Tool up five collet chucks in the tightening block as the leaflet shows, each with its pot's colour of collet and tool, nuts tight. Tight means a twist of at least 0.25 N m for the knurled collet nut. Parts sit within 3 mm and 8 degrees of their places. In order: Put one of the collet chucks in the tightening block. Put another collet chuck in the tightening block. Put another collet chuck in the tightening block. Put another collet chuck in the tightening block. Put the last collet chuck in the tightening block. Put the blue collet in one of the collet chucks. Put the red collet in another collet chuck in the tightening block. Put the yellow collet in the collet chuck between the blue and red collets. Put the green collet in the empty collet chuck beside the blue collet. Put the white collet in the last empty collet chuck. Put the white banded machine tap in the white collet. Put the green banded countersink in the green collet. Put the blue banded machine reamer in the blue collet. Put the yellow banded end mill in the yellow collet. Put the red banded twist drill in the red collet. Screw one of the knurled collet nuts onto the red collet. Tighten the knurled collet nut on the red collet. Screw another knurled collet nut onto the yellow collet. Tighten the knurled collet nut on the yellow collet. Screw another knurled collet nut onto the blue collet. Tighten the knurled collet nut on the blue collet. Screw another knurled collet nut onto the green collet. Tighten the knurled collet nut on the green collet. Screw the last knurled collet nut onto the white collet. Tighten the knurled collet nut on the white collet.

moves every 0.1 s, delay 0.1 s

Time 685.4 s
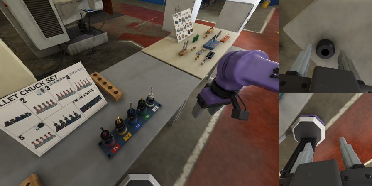C548 R561593307499600499599501517059e624547252 L302647303500600498600500503060e363575247 E500549

L499509501
L500506501
L500503500500500501503
hold
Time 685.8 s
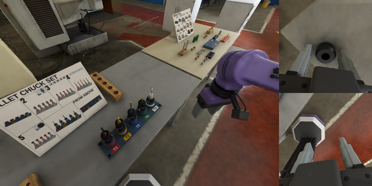C548 R561593307499600499599501517059e624547252 L302650303500600498600500503060e364575249 E500549

hold
L500500500500500500495
L500500500500500500460
L500500500500500500460
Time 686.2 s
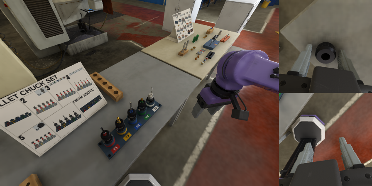C548 R561593307499600499599501517059e624547252 L302650303499600498600501503058e363575248 E500549

L500500500500500500490
L500500500500500500490
L500500500500500500490
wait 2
L500496500
L500491499
L501484499
